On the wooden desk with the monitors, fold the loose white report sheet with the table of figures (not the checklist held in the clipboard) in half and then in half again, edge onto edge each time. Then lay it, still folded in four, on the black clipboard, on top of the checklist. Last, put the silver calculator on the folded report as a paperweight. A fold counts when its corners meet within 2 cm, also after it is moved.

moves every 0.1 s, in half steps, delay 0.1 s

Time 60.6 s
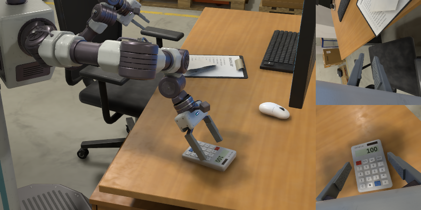C530 R542723567552580469448500414104e487635542 L491695761565567535441574468024e410714728

R496512501e504514502
R497514502
R498514501
R498512501
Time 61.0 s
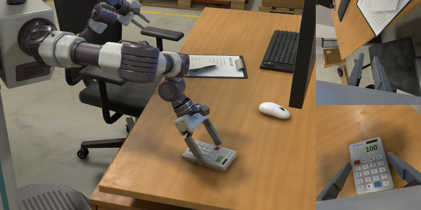C530 R542726567552580469448500414104e487637542 L491695761566567535441574468024e410714728

R497506500
hold
R497498500
hold
hold
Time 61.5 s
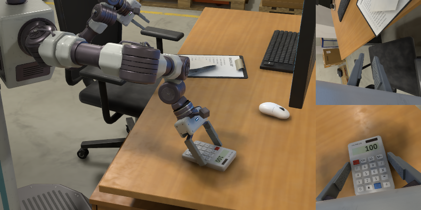C530 R542728567552580469448500414104e488638543 L491695761565567535441574468024e410714728

R498498501500500500484
hold
hold
hold
hold
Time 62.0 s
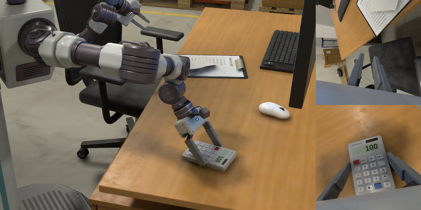C530 R542728567552580469448500414100e488638543 L491695761565567535441574468024e410714728

hold
hold
hold
R497486500
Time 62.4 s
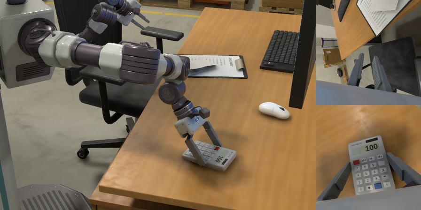C530 R542728567552580469448500414099e488638543 L491695761565567535441574468024e410714728

R498472504500498500500
R498458524500490500500
R498452544500480500500
R499452558500474500500
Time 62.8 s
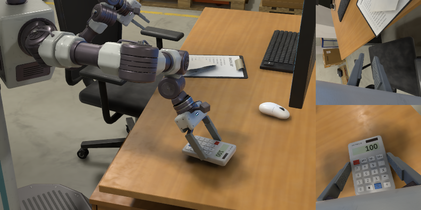C530 R542723570553580471452500412099e487636542 L491695761566567535441574468024e410714728

R499456564500472500500
R498464577500474500500
R500472588500476500500
R500482598500478500500
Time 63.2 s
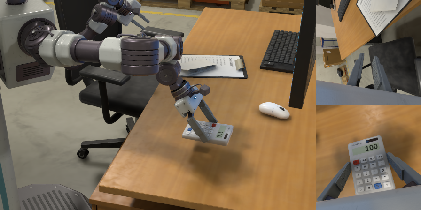C530 R542716581557580481467500406099e488633544 L491695761565567535441574468024e410714728

R499488604500480500500
R499492604500480500500
R499490604500480500500
R499492604500480500500e529482581
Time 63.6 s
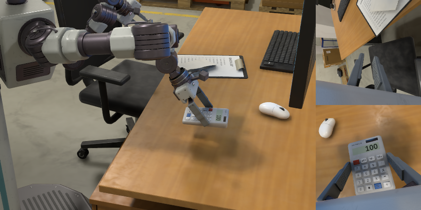C530 R543713604559580490483500401099e495628558 L491695761565567535441574468024e410714728

R498492602502482499500e524480577
R499492604502480499500
R499490604500480500500
R499492604500480500500
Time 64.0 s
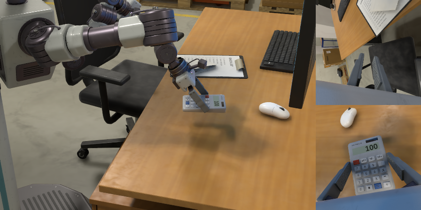C530 R543712622560580497495500400099e500625573 L491695761565567535441574468024e410714728

R498492602500480500500
R498492602502480499500
R499492604502482499500
R499492604502482499500e502496579
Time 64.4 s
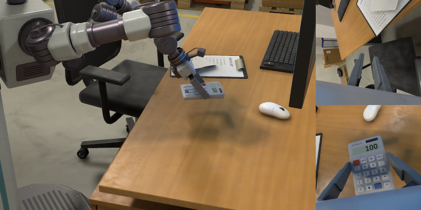C530 R543711643559580505509500400099e502624588 L491695761565567535441574468024e410714728

R499492604499484498500e499498578
R499492604500484500500e497500578
R496494604500484500500
R498492602502484499500
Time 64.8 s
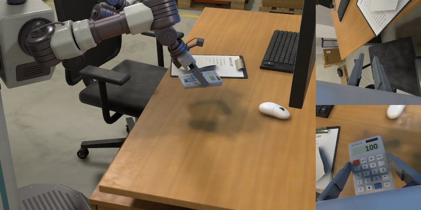C530 R543710667558580512521499402099e502624603 L491695761565567535441574468024e410714728

R498494602502486499500
R498494602502486499500
R498494602502484499500
R499494601502484499500
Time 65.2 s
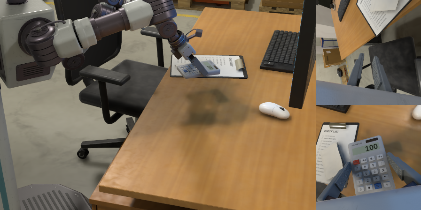C530 R542710688557580518531500405099e500625618 L491695761565567535441574468024e410714728

R499492601502484499500
R498494602500484500500
R499492604502486499500
R499494601502486499500
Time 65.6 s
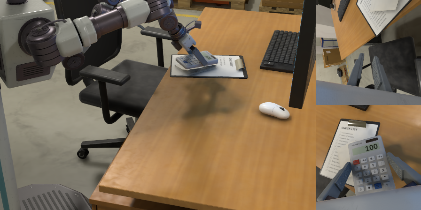C530 R542709708554580524541500409099e495628633 L491695761565567535441574468024e410714728

R500498598502486499500
R500516583500488497500
R499532564502490499500
R500526536502494499500
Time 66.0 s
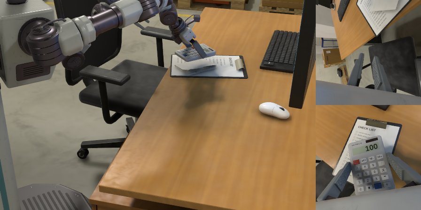C530 R542711727552580529549500413099e487634649 L491695761566567535441574468024e410714728

R500510510
R499498496
hold
hold
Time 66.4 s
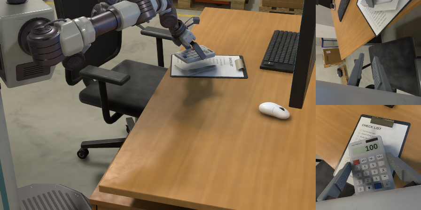C530 R542714731552580531551500414099e484639653 L491695761566567535441574468024e410714728

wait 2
R498500494
R498500491
hold
R499496496
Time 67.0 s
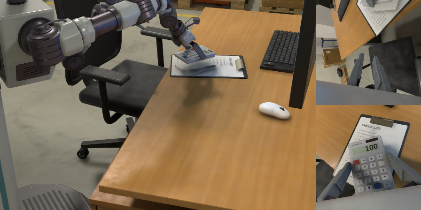C530 R542714730552580531551500414099e484639653 L491696761566567535441574468024e410714728

hold
hold
R499518496
R499538496
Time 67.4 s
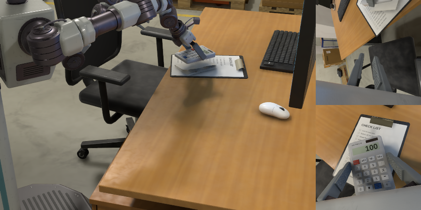C530 R542714730552580531551500414099e484638653 L491696761566567535441574468024e410714728

R499544496
R499532498
R498522497
R496518495
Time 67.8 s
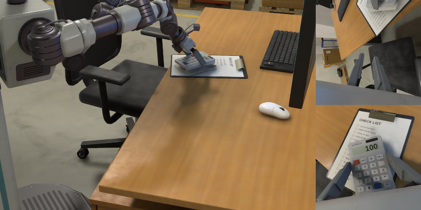C530 R543721730552580531551500414099e484644654 L491696761566567535441574468024e410714728

R498516497
R499516496
R498510497
hold
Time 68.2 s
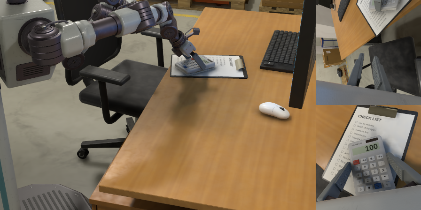C530 R543725730552580531551500414099e484646654 L491695761566567535441574468024e410714728

hold
hold
R499500496499500498510
hold
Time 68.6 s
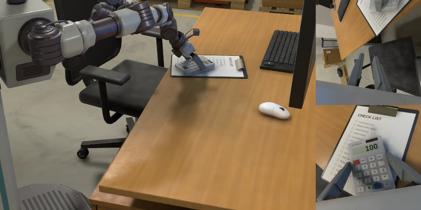C530 R543726730552580531551500414099e484647654 L491695761566567535441574468024e410714728

R498500497
hold
hold
hold
R498490497
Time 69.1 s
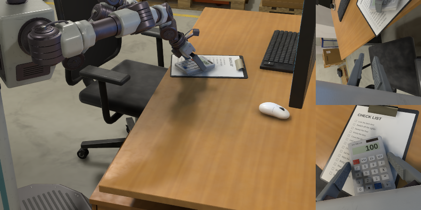C530 R543726730552580530551499414104e484647654 L491696761566567535441574468024e410714728

R498478497
R499466496
R496462495
R491448492e501460494
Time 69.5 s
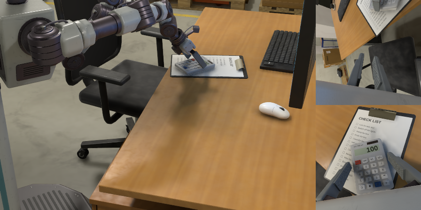C530 R543723730552580530551499414104e484645654 L491696761566567535441574468024e410714728

R482422486
R468408471
R453412458
R442430441
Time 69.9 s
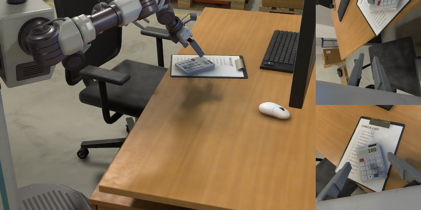C530 R538707727552579530551499414104e486633650 L491696761566567535441574468024e410713728

R435448429
R432460421
R431464419e515456438
R430464418e509454440
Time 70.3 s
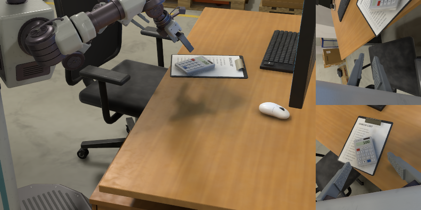C530 R526697713553579531551500414104e491620636 L491695761566567535441574468024e410714728

R428464419e503454448
R443472435
R470486465
hold
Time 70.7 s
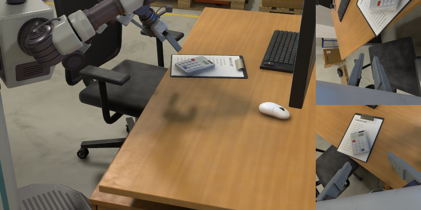C530 R514691699553579531551500414104e492611625 L491695761566567535441574468024e410714728

hold
hold
hold
hold
